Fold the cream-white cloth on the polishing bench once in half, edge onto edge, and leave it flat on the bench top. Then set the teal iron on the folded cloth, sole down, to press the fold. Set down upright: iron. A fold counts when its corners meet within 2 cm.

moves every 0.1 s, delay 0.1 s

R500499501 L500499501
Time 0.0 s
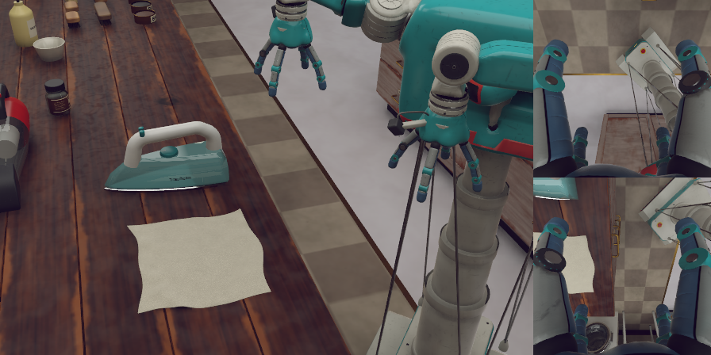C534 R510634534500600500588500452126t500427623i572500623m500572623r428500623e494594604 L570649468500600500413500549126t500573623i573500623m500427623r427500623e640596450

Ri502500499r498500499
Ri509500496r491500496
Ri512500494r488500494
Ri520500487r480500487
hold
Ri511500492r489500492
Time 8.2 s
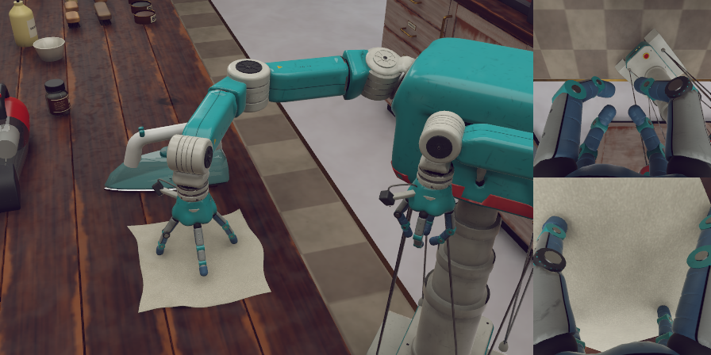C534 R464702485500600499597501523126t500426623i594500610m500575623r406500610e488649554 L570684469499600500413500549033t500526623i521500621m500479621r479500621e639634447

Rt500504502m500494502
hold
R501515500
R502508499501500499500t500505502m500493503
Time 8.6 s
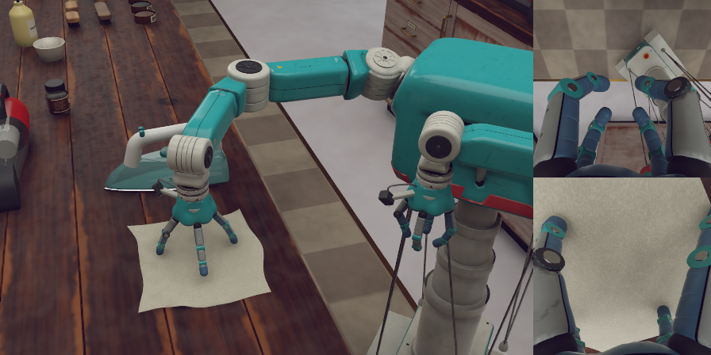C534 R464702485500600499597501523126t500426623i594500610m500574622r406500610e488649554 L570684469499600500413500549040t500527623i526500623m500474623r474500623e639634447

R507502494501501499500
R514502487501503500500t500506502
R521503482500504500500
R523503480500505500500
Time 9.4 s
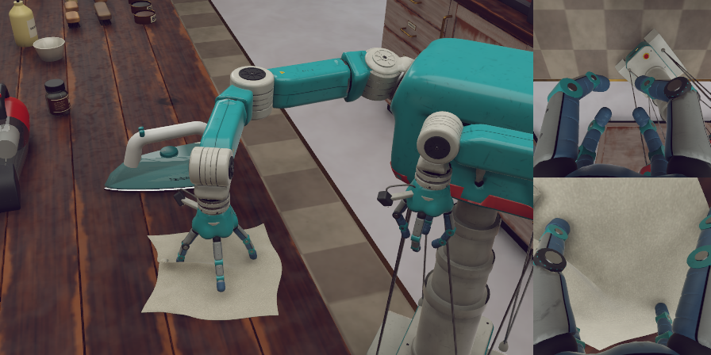C534 R477702473500600499599500513126t500429624i594500610m500570624r406500610e492649543 L570684468500600500413500549040t500527623i526500623m500474623r474500623e639634447

R523504480501505500500
R523504480500505500500t500503501m500499500
R523504480500505500500t500503501m500500501 L500499500
R523504480500505499500m500501500
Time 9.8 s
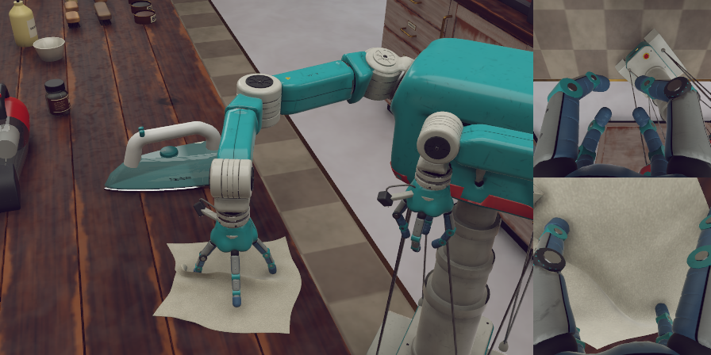C534 R486702464500600500600500505126t500428623i594500610m500571624r406500610e496650535 L570684468500600500413500549040t500527623i526500623m500474623r474500623e639634447

R522503481500505499500t500503501
R520503484500504500500
R515499488500503500500
R509489493
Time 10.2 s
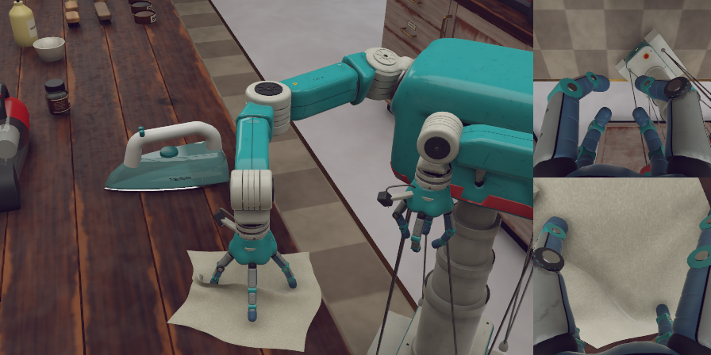C534 R494702456500600500600500499126t500427623i595500610m500573623r405500610e501650529 L570684468500600500413500549040t500527623i526500623m500474623r474500623e639634447

R501479500
R493473509t500499500m500501500
R487477517500501500500t500505500i502500498m500494500r498500498
R481488522t500510499m500488499
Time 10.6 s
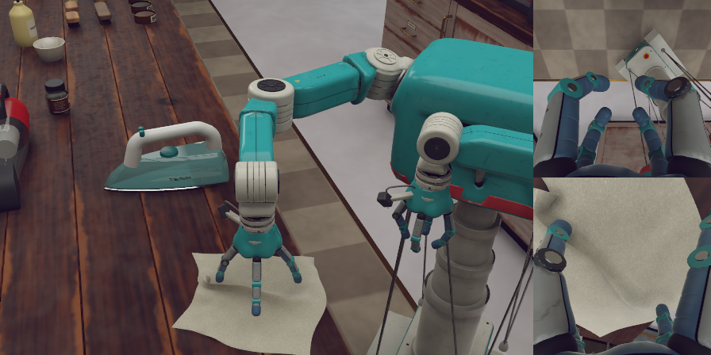C534 R493694458500600499600500498126t500429624i595500610m500572624r405500610e499646531 L570684468500600500413500549040t500527623i526500623m500474623r474500623e639634447

R477497526t500510499m500489499
R476501528500501500500t500508499i502500498m500490499r498500498
R476500528t500506500m500489500
R476500528500501500500t500505500m500488500
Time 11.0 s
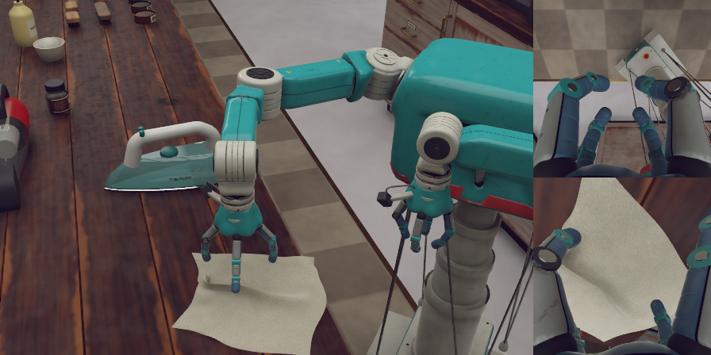C534 R483693469500600500600500496102t500442623i594500611m500558623r406500611e493645542 L569684468500600500413500549040t500527623i526500623m500474623r474500623e639634447

R477500526t500506500m500488500
R481501523501501500500t500507500m500488500
R487500516t500507500m500488500
R494499508500500500500t500508500m500488500
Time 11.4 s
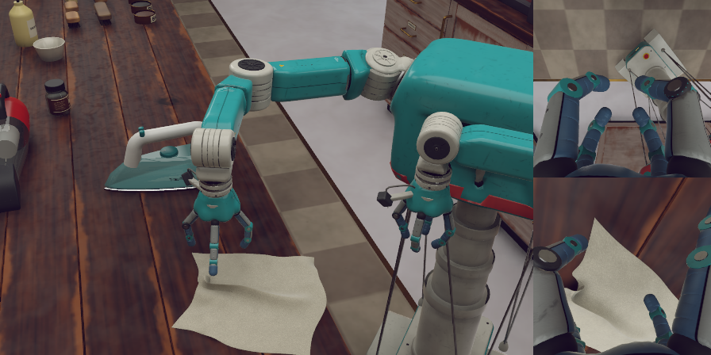C534 R474693479500600500600500495080t500450623i594500611m500543623r406500611e490645550 L569684468500600500413500549040t500527623i526500623m500474623r474500623e639634447

Rt500508500m500489500
Rt500507500m500495500
R501499501t500512500m500496500
Rt500509500m500499500
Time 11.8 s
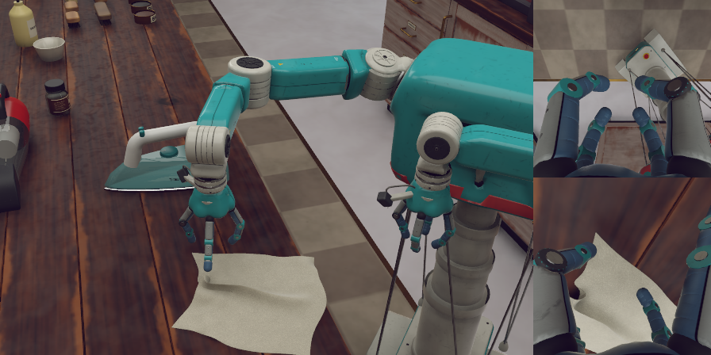C534 R473694480500600500600500495060t500459623i594500611m500533623r406500611e489645551 L570684468500600500413500549040t500527623i526500623m500474623r474500623e639634447

Rt500505499i502500498m500490498r498500498
Rt500502500m500499500
Rt500505499m500494499 L502498502
Rt500501500m500503501 L503498503
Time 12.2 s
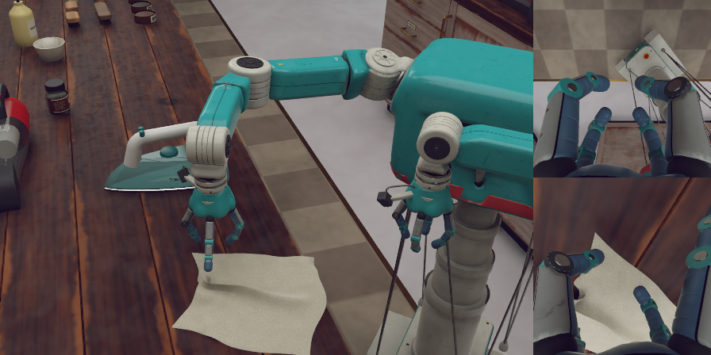C534 R473694480500600500600500495047t500467623i593500611m500528623r407500611e489645551 L570684468500600500413500549040t500527623i526500623m500474623r474500623e639634447

Rt500502500i503500497r497500497
hold
hold
hold
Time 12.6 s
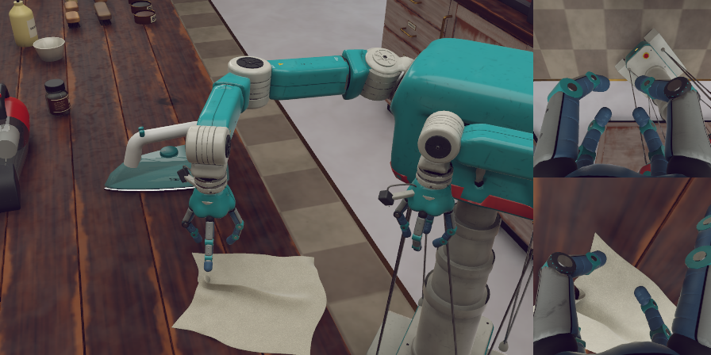C534 R473694480500600500600500495047t500470623i593500611m500530623r407500611e489645551 L570684469500600500413500549040t500527623i526500623m500474623r474500623e640634447

L500500502501501501500
L498502506503503502500
L495504512505506503500e498500501
L492505517507508504500e498498502
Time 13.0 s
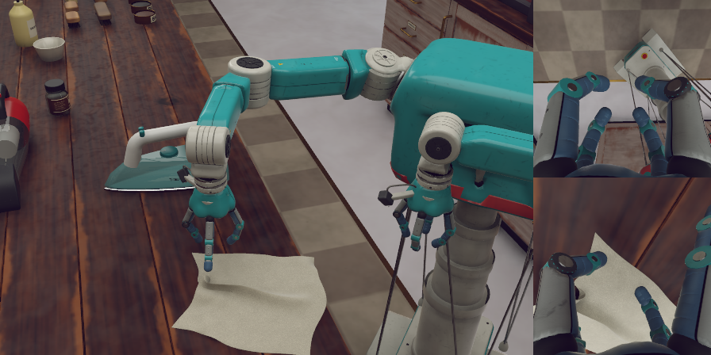C534 R473694480500600500600500495047t500470623i593500611m500530623r407500612e489645551 L569685470498600503414496551040t500527623i526500623m500474623r474500623e640634447

L490506522510510506500e499500501
L489508526512512509500e500504499
L487508530514513511500e499506499
L485508534515514513500e498505500
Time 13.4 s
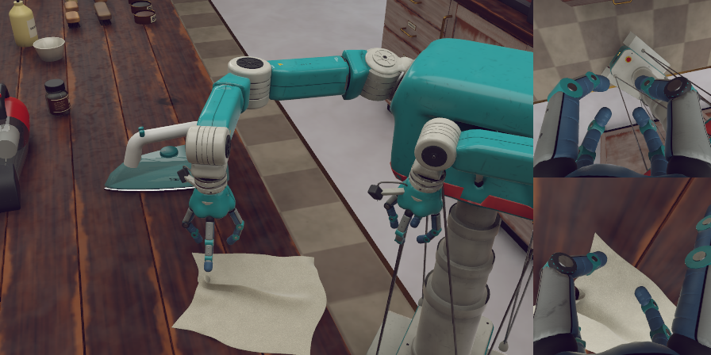C534 R473694480500600500600500495047t500470623i593500611m500530623r407500612e489645551 L565689481489597520425479563040t500527623i526500623m500473623r474500623e639635447

L484505536516514515500e499504500
L483503536516512517500e500506499
L481500535516510520500e499507499
L480498533516508522500e499508499
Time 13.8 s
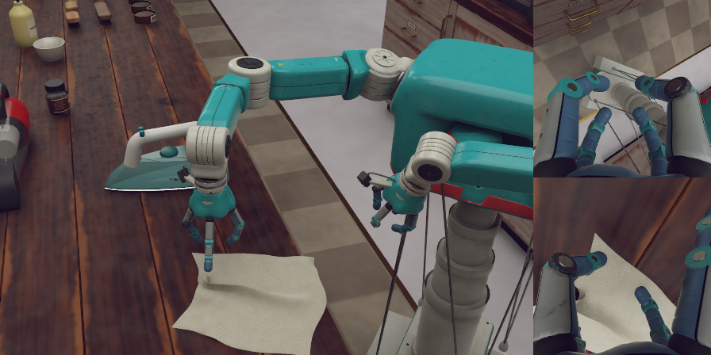C534 R473694480500600500600500495047t500470623i593500611m500530623r407500612e489645551 L558691495477588542443452567040t500527623i526500623m500473623r474500623e638637447

L479497529514505523500e500507499
L477495523512502524500e499507500
L476493516510498524500e499507500
L477495508507494523500e499508499
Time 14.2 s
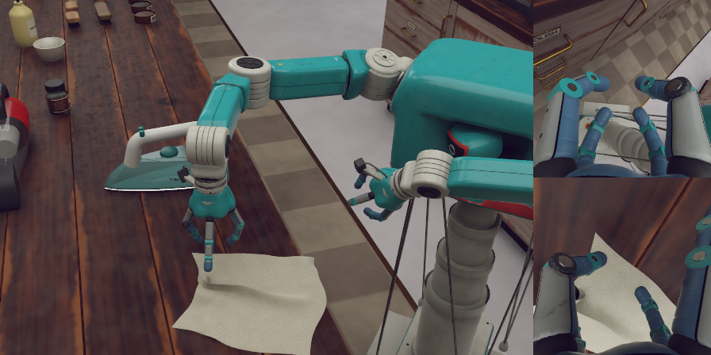C534 R473694480500600500600500495047t500470623i593500611m500530623r407500612e489645551 L548689508455565562470424558040t500527623i526500623m500473623r474500623e638639447

L477497499504490522500e499507499
L479500492501487520500e498507500
L481504486497485518500
Re499500500 L484505480494484515500e499506500
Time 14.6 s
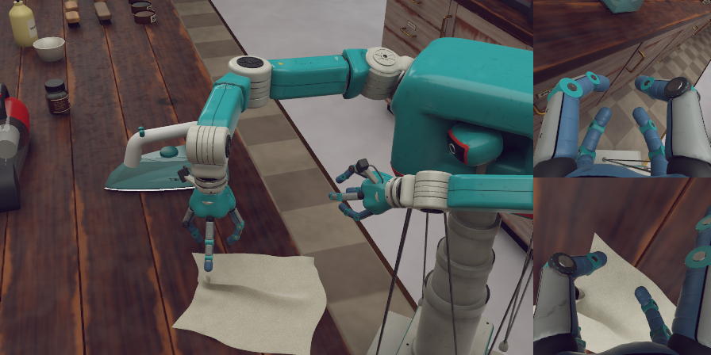C534 R473694480500600500600500495047t500470623i593500612m500530623r407500612e489645551 L536688507427540555491414550040t500527623i527500623m500473623r473500623e637643447

L488509477492483512500e499508500
L492513473490483508500e499507500
L496514472490483506500e498505501
L499514473489484504500e498505501
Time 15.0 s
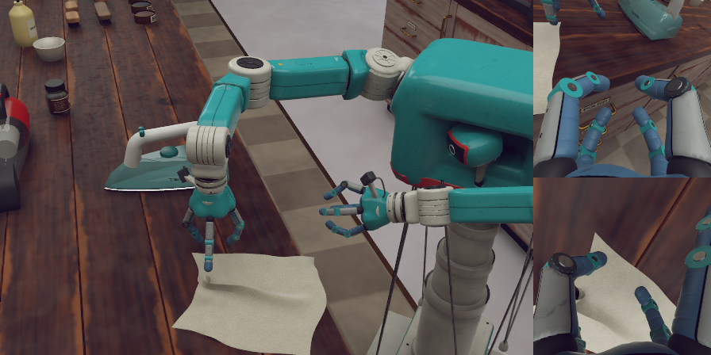C534 R473694480500600500600500495047t500470623i593500612m500530623r407500612e489645551 L531693495410532530491419558040t500527623i527500623m500473623r473500623e637645447

L502513476489486502500e498505501
L504513478490488500500e500503500
L504510481491490499500e500502500
L504508486493492498500e500502500
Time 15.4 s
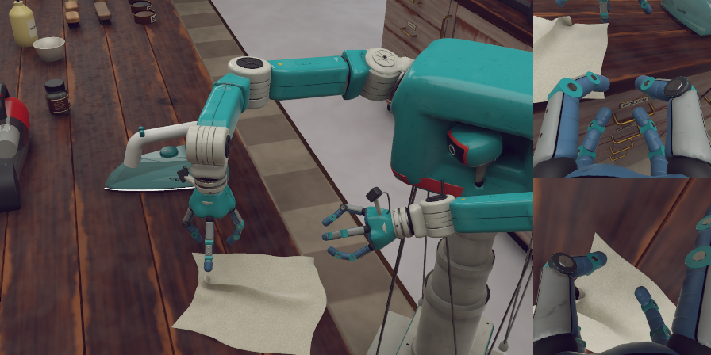C534 R473693480500600500600500495047t500470623i593500612m500530623r407500612e489645551 L532699484406533507480429567040t500527623i527500623m500473623r473500623e637647447

L504506490495494499500e500501500
L503502495497497500500e500500500
L501500499
hold
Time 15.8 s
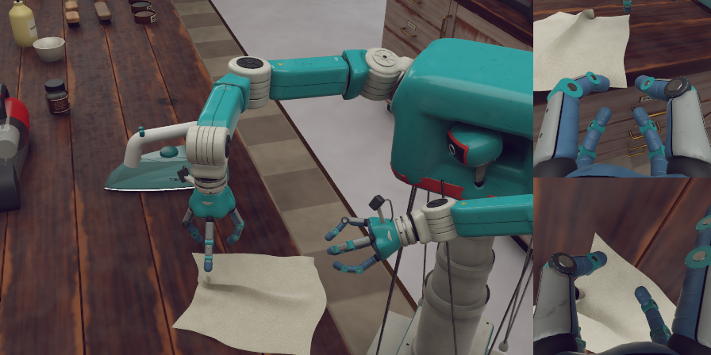C534 R473694480500600500600500495047t500470623i593500611m500530623r407500612e489645551 L533702480406534498474433570040t500527623i527500623m500473623r473500623e636648447

hold
hold
R499506499500498500500 L495500501
R497513497500497500500 L489502500
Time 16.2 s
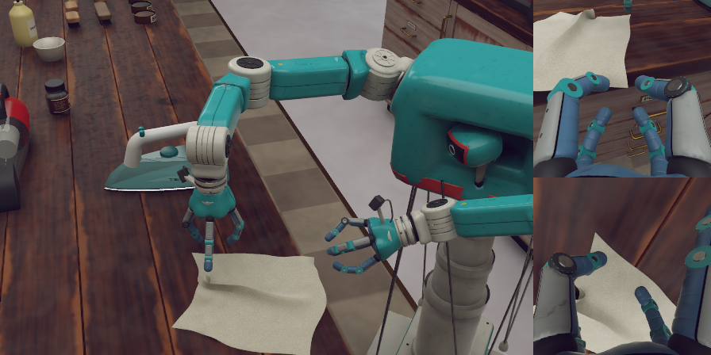C534 R473694480500600500600500495047t500470623i593500612m500530623r407500612e489646550 L532702480406534498474433570040t500527623i527500623m500473623r473500623e636648448

R497516496500496500500 L486504500
R498515497500496500500 L486504500
R500513499 L487504501
R500510500 L487504501
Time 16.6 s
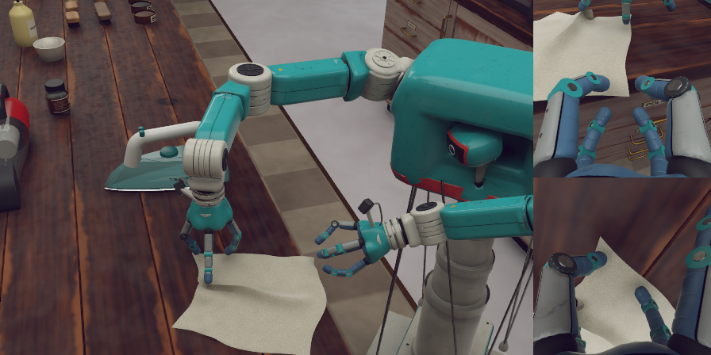C534 R472700478500600500600500500047t500470623i593500612m500530623r407500611e490649549 L527704480406534498474433570040t500527623i527500623m500473623r473500623e633650450

R500506501r496500497 L487504500
Rt500503500m500496500r497500497 L488503500t500495500i495500500m500505500r505500500
R501506501t500504500r498500498 L492501500t500494500
R502506502 Lt500494500i494500500m500506500r506500500
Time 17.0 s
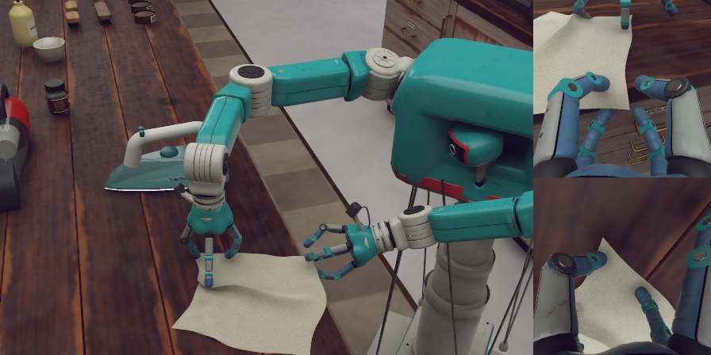C534 R472702478500600499600500501046t500470623i593500612m500530623r404500609e490649548 L522706480406534498475433570038t500526623i526500623m500474623r474500623e629653454

R503506502t500504501m500496501 L500499500t500494500i494500500m500506500r506500500
R503505502m500496501 Lt500494500i494500500m500506500r506500500
R503505502t500504501 Lt500494500i494500500m500506500r506500500
R503506501t500504500m500496500 Lt500494500i494500500m500506500r506500500
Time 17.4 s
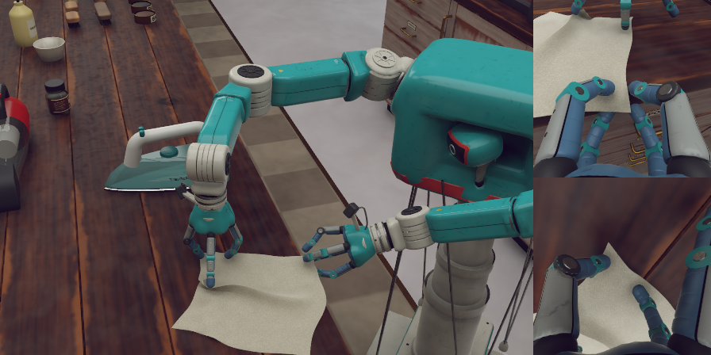C534 R473702478500600499600500501036t500475623i593500612m500525623r404500609e490649549 L521706480406534498475433570021t500517623i518500624m500482624r482500624e629653454

R504506501t500505500m500496500 Lt500494500i494500500m500506500r506500500
R504506502t500504500m500496500 Lt500494500i494500500m500506500r506500500
R504505502t500504501m500497501 Lt500494499i494500499m500506499r506500499
R504505501t500503501m500497501 Lt500494499i493500499m500507499r507500499
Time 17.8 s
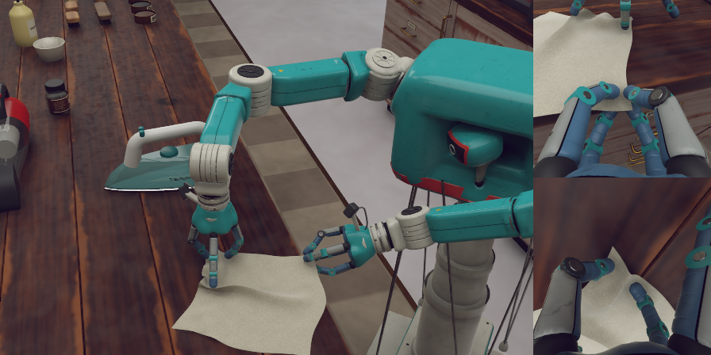C534 R474702478500600500600500501025t500482622i593500612m500520622r404500609e490649549 L521706480406534498475433570007t500510624i511500624m500489624r489500624e629653454

R504505501t500503501m500497501 Lt500494499i494500499m500506499r506500499
R504505502t500504501m500497501 Lt500494499i494500499m500506499r506500499
R504505502t500504501m500497501 Lt500497499i492500501m500508501r508500501
R504505501t500504501m500496501 Li491500501m500509501r509500501
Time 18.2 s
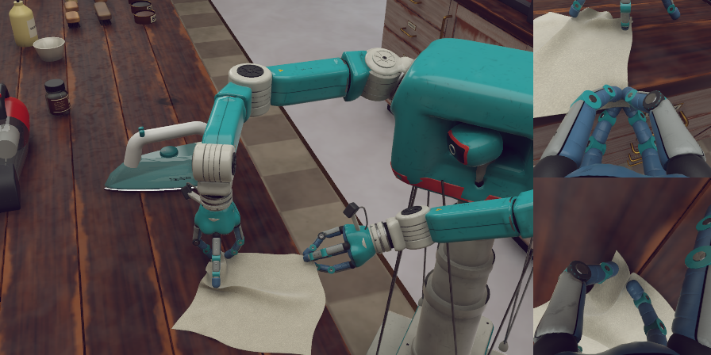C534 R476702478500600500600500501014t500487623i593500612m500515622r404500609e489649550 L521706480406534498475433570003t500508625i508500625m500491625r491500625e629653454

R504505501t500504501m500496501 Lt500496498i490500499m500511499r511500499
R504505501t500504501m500496501 Lt500486493i481500487m500520487r520500487
R503505501t500504501m500496501 Lt500478486i468500474m500532474r531500474
R503506501t500499500m500495500 Lt500473480i461500464m500538464r537500464
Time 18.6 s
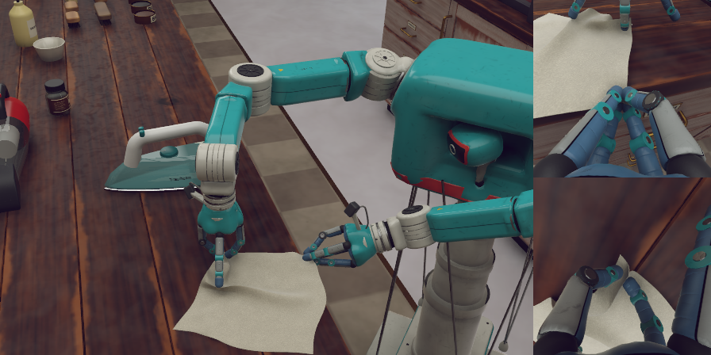C534 R477701478500600499600500501004t500492624i593500612m500510623r404500609e489649550 L521706480406534498475433570000t500506624i507500627m500494627r494500627e629653454

Rm500494499 Lt500475481i462500466m500537466r537500466
Rt500508496i503500497m500491495 Li463500467m500537467r536500467
Rt500518491i501500499m500481487r504500504 Lt500476482i463500468r536500468
Rt500525484i498500501m500472476r505500504 L500501501500500499500i462500467
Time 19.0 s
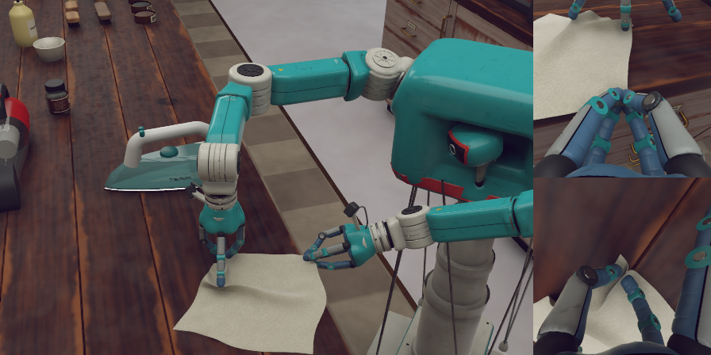C534 R477701478500600499600500501001t500492623i593500612m500507623r404500609e489649550 L521706479406534498475433570000t500505623i506500626m500494626r494500626e629653454

Rt500524483i496500503m500469474r505500504
R501506502i496500503r505500504
Ri498500502m500470475r505500504
Ri499500501r506500504
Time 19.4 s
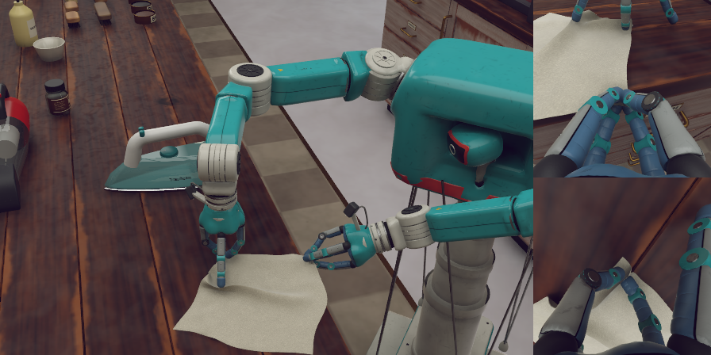C534 R478702478500600499600500501000t500495623i586500617m500507623r410500614e489649550 L521706479406534498474434570000t500505623i506500626m500494626r494500626e629653454

R500504501r506500504 L499499500
R500496500r505500503 L499490499
R500486499r506500503 L499479498
R499476497i499500501 L499470497t500478484i465500471m500535471r534500471
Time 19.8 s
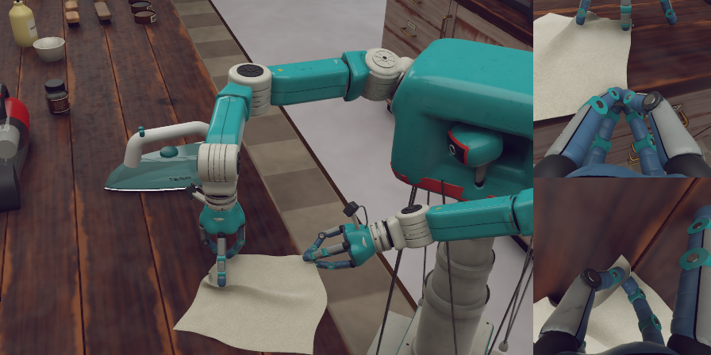C534 R477701478500600500600500501000t500495623i586500617m500507623r417500618e490648549 L521704479406534498474434570000t500505623i506500626m500494626r494500626e629649454

R500469496r505500502 L500466497t500483489i472500480m500528480r527500480
R500465498500502500500r505500502 L500463495500501501500t500487493i478500486m500521486r521500486
R499462501500503500500 L499461494500503501500
R500458503500504500500 L500459494500505501500
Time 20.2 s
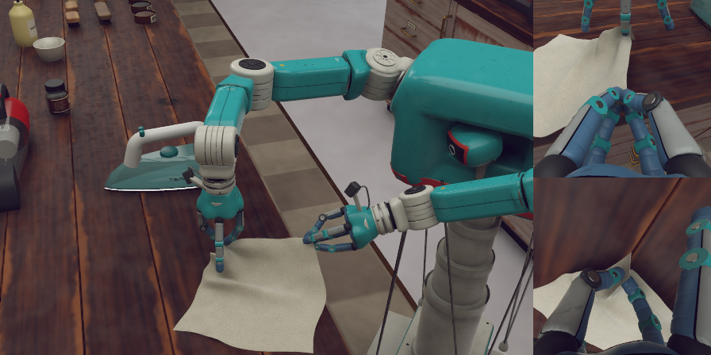C534 R477687476501600500600500499000t500495623i584500618m500507623r423500621e491642547 L520689477406534499475433570000t500505623i507500626m500494626r494500626e631636453

R500455504500505500500 L500456493500505501500
R500455504500506501500 L500455493500505501500
R500455504500506501500 L500455493500506501500r521500487
R500455504500505500500 L500455493500506501500
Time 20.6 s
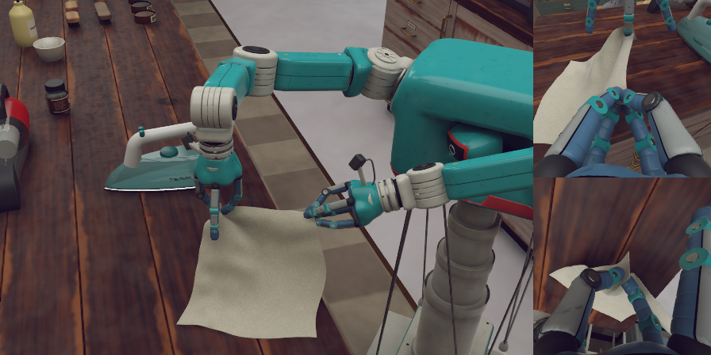C534 R477669478500600500600500491000t500495623i584500618m500507623r424500621e493633546 L520671474406533506482433572000t500505624i507500627m500494626r494500626e636623454

R500455504500505500500e510472495 L500455492500505501500
R500456504500505500500e513466495 L501456493500505501500
R500457504500505500500e515468494 L501457493500505501500
R500465503500504500500e514477493 L501465495500504501500
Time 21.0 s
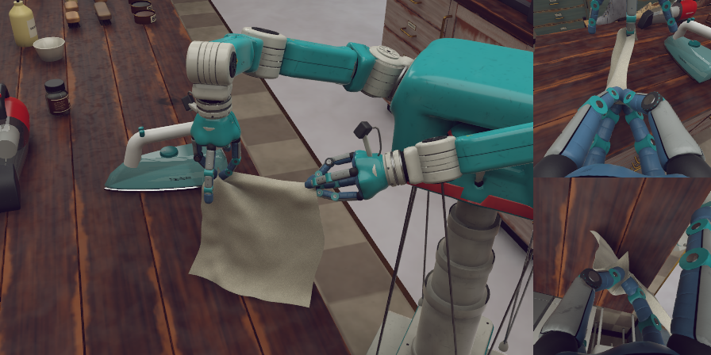C534 R477650480501600500599499484000t500495623i584500618m500507623r424500621e498621544 L520652470406532514488433573000t500505624i507500627m500494626r494500626e640613456

R499475503500503500500e510485494 L500475496500503501500
R499487502 L500487498
L501494500t500484491i474500483m500525484r524500484
Lt500482489i471500480m500528480r527500480
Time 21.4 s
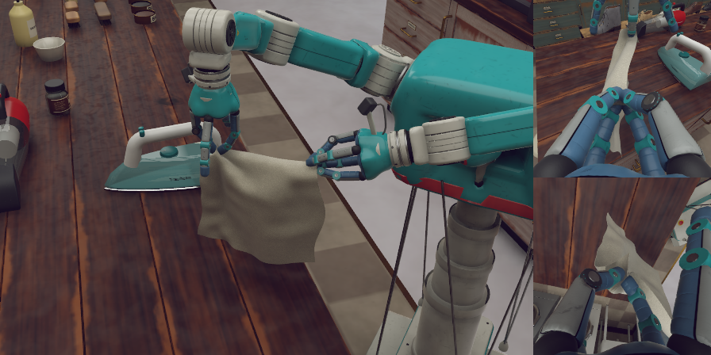C534 R477641480501600500598499480000t500495623i584500618m500507623r424500621e501617542 L519644469407531517491433574000t500505624i507500627m500494626r494500626e640611457

Lt500480487i468500476m500531477r530500477
R500498501 Lt500478485i465500473m500534473r533500474
Lt500476483i463500469m500537470r535500471
Lt500475482i462500467m500538468r536500469
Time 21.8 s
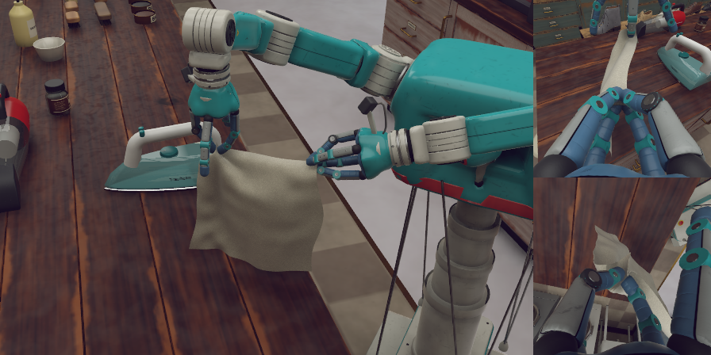C534 R477641480501600500598499480000t500495623i584500618m500507623r424500621e501617542 L520644469406531517491433574000t500505624i507500627m500494626r494500625e641611457

hold
Lt500477483i464500470m500535470r534500471
Lt500483489i472500480m500527480r526500481
Lt500487492i478500486m500522486r520500487
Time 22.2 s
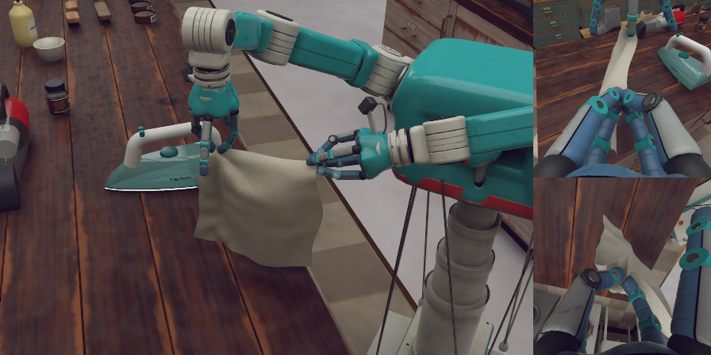C534 R477641480501600500598499480000t500495623i584500618m500507623r424500621e501617542 L520644469406531517491433574000t500505624i507500627m500494626r494500625e641611457

hold
Lt500485491i475500483m500525484r524500484
L501498501t500482489i471500480m500528480r527500481
Lt500487492i478500486m500522486r521500487
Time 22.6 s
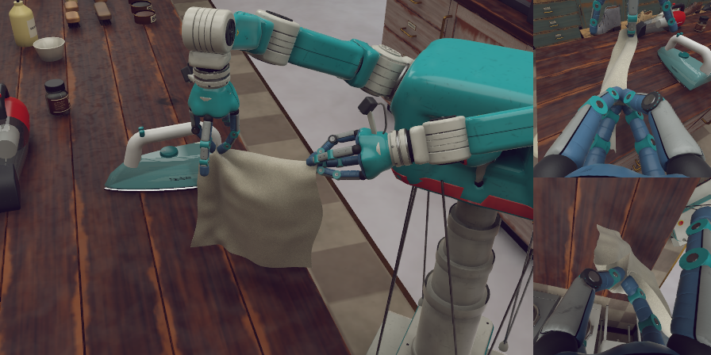C534 R477641480501600500598499480000t500495623i584500618m500507623r424500621e501617542 L520644469406531517491433574000t500505624i507500627m500494626r494500625e641611457

hold
hold
hold
hold
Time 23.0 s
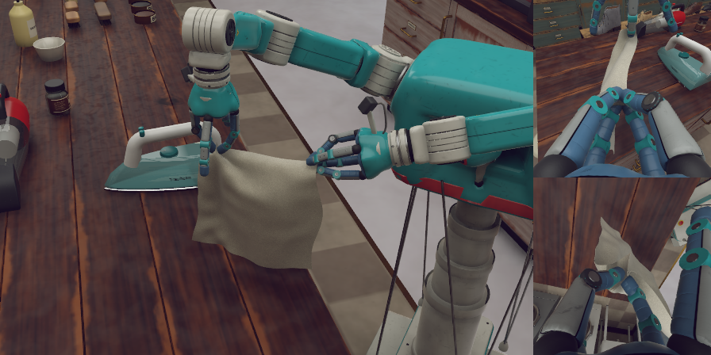C534 R477641480501600500598499480000t500495623i584500618m500507623r424500621e501617542 L520644469406531517491433574000t500506624i507500627m500494626r494500625e641611457

hold
hold
hold
hold
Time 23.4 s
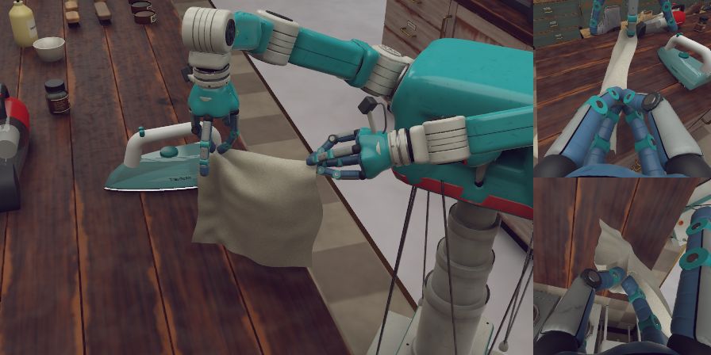C534 R477641480501600500598499480000t500495623i584500618m500507623r424500621e501617542 L520644469406531517491433574000t500506624i507500627m500494626r494500625e641611457

hold
hold
hold
hold
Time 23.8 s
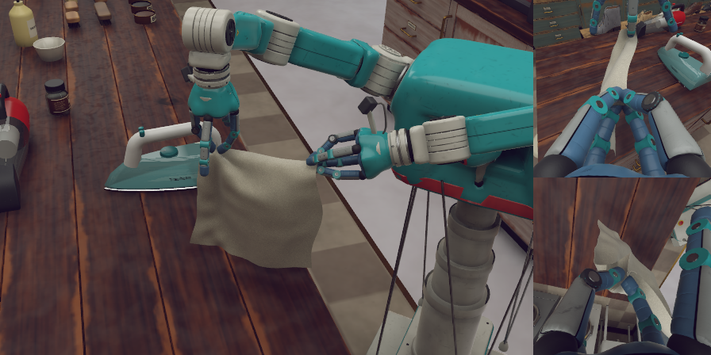C534 R477641480501600500598499480000t500495623i584500618m500507623r424500621e501617542 L520644469406531517491433574000t500506624i507500627m500494626r494500625e640611457

hold
hold
hold
hold
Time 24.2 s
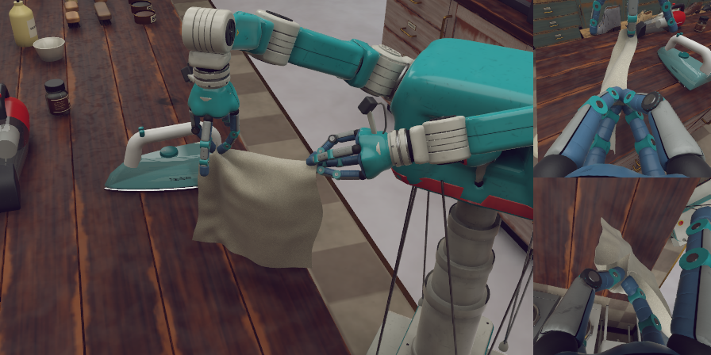C534 R477641480501600500598499480000t500495623i584500618m500507623r424500621e501617542 L520644469406531517491433574000t500506624i507500627m500494626r494500625e641611457

hold
hold
hold
hold
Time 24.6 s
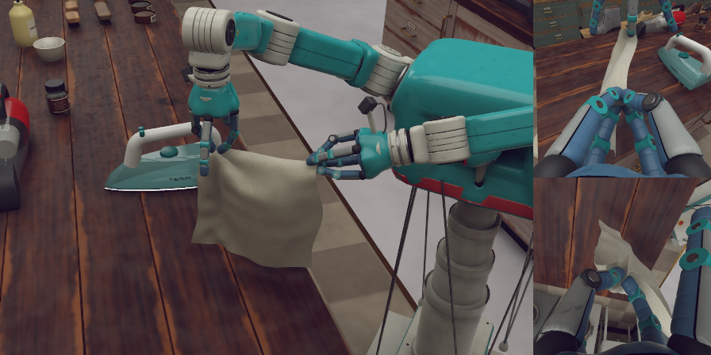C534 R477641480501600500598499480000t500495623i584500618m500507623r424500621e501617542 L520644469406531517491433574000t500506624i507500627m500494626r494500625e641611457

hold
hold
R498507498 L498507497
R495516495 L495516493
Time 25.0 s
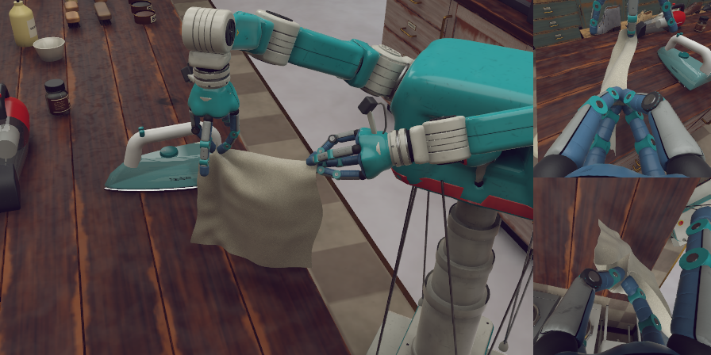C534 R477641480501600500598499480000t500495623i584500618m500507623r424500621e501617542 L519644469406531517491433574000t500506624i507500627m500494626r494500625e640612457

R493522490500500501500 L493522488500499500500t500485492i476500485m500524485r522500486
R493522486498500502500 L494522485500497499500t500483490i473500482m500527482r526500483
R495521483496500504500 L496520482500495499500t500481488i470500478m500530478r529500479
R495519480494501505500 L496519480500493499500t500479486i467500475m500533475r531500476
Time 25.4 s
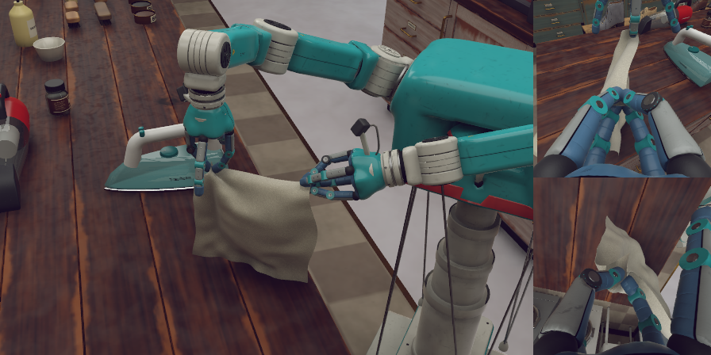C534 R474651475499600498598501480000t500495623i584500618m500507623r424500621e501622539 L516654463406532515489433573000t500505624i507500627m500494626r494500626e637620454

R495518477493500505500 L496518479500492499500t500477484i464500471m500535471r534500472
R495518476493500504500 L496518478500492498500t500475482i462500467m500538468r536500469
R495518477494500504500 L496518478500492498500
R496518478494500505500 L496517478500491499500
